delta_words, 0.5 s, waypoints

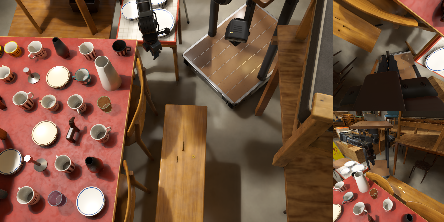R -166 1427 901, 5 100 -6, -58 8 81, 9. Camera 2265, -7 92 38, 100 8 0

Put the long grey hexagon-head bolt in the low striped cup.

R left 140 up 17 away 95 tipaway 8 cw 10 tipright 7 close 9
